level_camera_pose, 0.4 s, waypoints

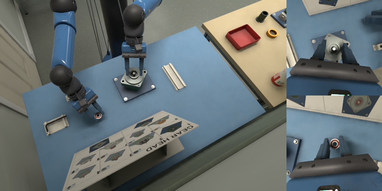R -172 720 222, 44 81 -38, -66 0 -75, 30. L -17 641 391, 0 84 -54, -100 0 -1, 47. Base. Camera 763, 3 92 40, 100 -3 0
R457680305544581462434500425030 L496660348500584446400500499047 B500500500

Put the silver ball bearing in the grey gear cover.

R470657320548581467442500418000 L521656359516584449405500469047
